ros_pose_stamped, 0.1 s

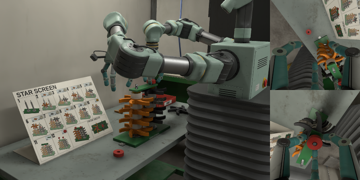R 401 115 1039, 0 0 -100, -100 7 0, 53, tips 0 -34 146, 30 17 147, -30 17 147. L 387 389 1069, 0 0 -100, 100 0 0, 85, tips 0 51 147, 44 -25 147, -44 -25 147. Base. Camera -348 1234 1331, 59 -77 -25, -80 -61 1
right_pose: {position: {x: 0.4010, y: 0.1152, z: 1.0391}, orientation: {x: -0.682, y: 0.731, z: 0.002, w: 0.001}}
right_gripper: {position: 0.0532}
right_thumb: {thumb_x: 0.0000, thumb_y: -0.0344, thumb_z: 0.1463}
right_index: {index_x: 0.0300, index_y: 0.0172, index_z: 0.1468}
right_middle: {middle_x: -0.0303, middle_y: 0.0172, middle_z: 0.1467}
left_pose: {position: {x: 0.3869, y: 0.3892, z: 1.0693}, orientation: {x: 0.707, y: 0.707, z: 0.000, w: 0.000}}
left_gripper: {position: 0.0850}
left_thumb: {thumb_x: 0.0000, thumb_y: 0.0509, thumb_z: 0.1466}
left_index: {index_x: 0.0437, index_y: -0.0251, index_z: 0.1468}
left_middle: {middle_x: -0.0435, middle_y: -0.0251, middle_z: 0.1467}
base: {forward: 0.0000, left: 0.0000, turn_left: 0.000}

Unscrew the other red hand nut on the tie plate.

right_pose: {position: {x: 0.4008, y: 0.1153, z: 1.0389}, orientation: {x: -0.379, y: 0.925, z: 0.001, w: -0.002}}
right_gripper: {position: 0.0531}
right_thumb: {thumb_x: 0.0000, thumb_y: -0.0339, thumb_z: 0.1459}
right_index: {index_x: 0.0299, index_y: 0.0171, index_z: 0.1469}
right_middle: {middle_x: -0.0298, middle_y: 0.0167, middle_z: 0.1463}
left_pose: {position: {x: 0.3869, y: 0.3891, z: 1.0693}, orientation: {x: 0.707, y: 0.707, z: 0.000, w: 0.000}}
left_gripper: {position: 0.0858}
left_thumb: {thumb_x: 0.0000, thumb_y: 0.0515, thumb_z: 0.1466}
left_index: {index_x: 0.0441, index_y: -0.0252, index_z: 0.1468}
left_middle: {middle_x: -0.0439, middle_y: -0.0252, middle_z: 0.1468}
base: {forward: 0.0001, left: 0.0002, turn_left: 0.000}
